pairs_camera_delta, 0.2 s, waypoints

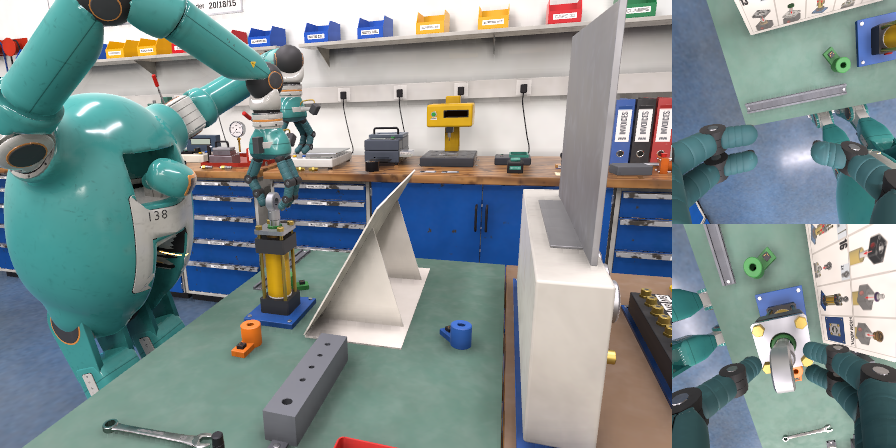R -127 -48 974, 4 96 27, 88 9 -46, 37, tips 0 -28 144, 12 25 146, -12 27 147. L -108 -178 1233, 4 96 26, -56 24 -79, 41, tips 0 30 129, 12 -28 130, -12 -28 130. Base. Camera 457, -4 -96 -26

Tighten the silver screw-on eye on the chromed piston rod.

R: position x=+0 y=+1 z=-1 rotation rx=-0.2 ry=-0.1 rz=+0.0 grip=+7 thumb thumb_x=+0 thumb_y=-4 thumb_z=+1 index index_x=+0 index_y=+5 index_z=+0 middle middle_x=+0 middle_y=+4 middle_z=+0 | L: position x=+0 y=+1 z=+0 rotation rx=-0.2 ry=+0.1 rz=-0.1 grip=+1 thumb thumb_x=+0 thumb_y=+0 thumb_z=+0 index index_x=+0 index_y=+0 index_z=+1 middle middle_x=+0 middle_y=+0 middle_z=+1 | base forward=+0 left=+0 turn_left=+0.0
